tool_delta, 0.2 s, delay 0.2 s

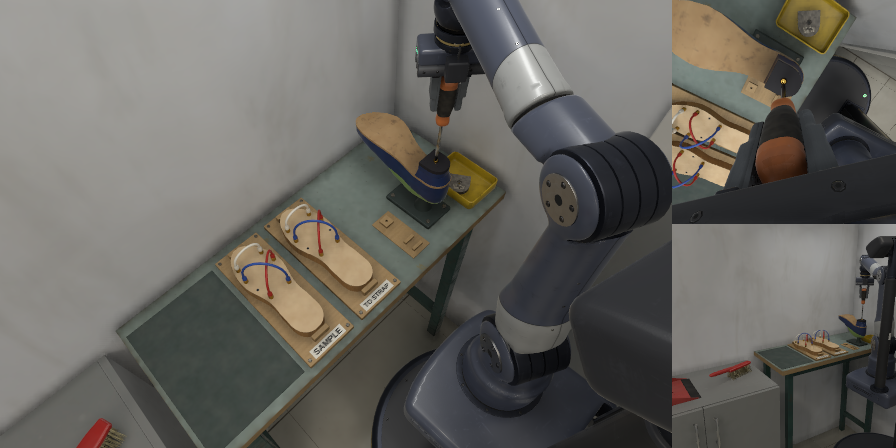R 151 554 612, 0 100 1, 100 0 -1, 29. Base. Camera 884, -6 83 55, 100 7 0

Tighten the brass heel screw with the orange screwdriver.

R502499504501499586471 B500500500
